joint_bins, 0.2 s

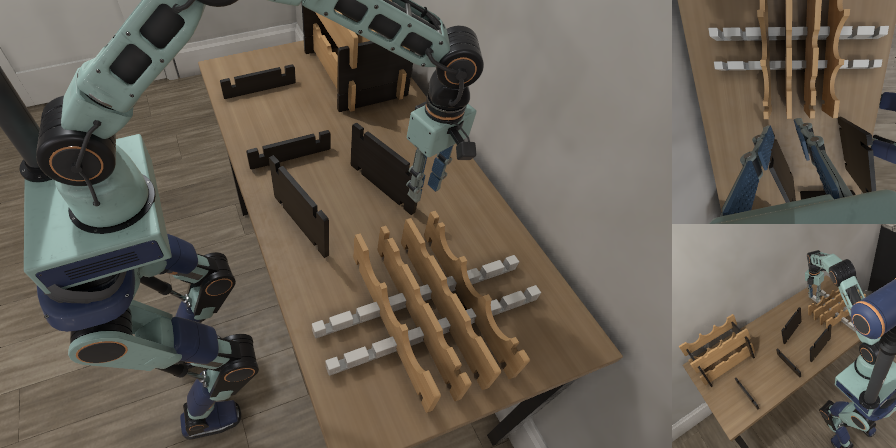R joints 6 41 -15 78 11 63 53, 590 -151 952, -1 1 -100, -97 -24 1, 38. Torso joints 342. Base. Camera 205 -662 1642, 22 56 -80, 93 -36 1

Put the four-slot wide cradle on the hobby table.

143 145 124 101 134 138 133 71 128 128 128 128
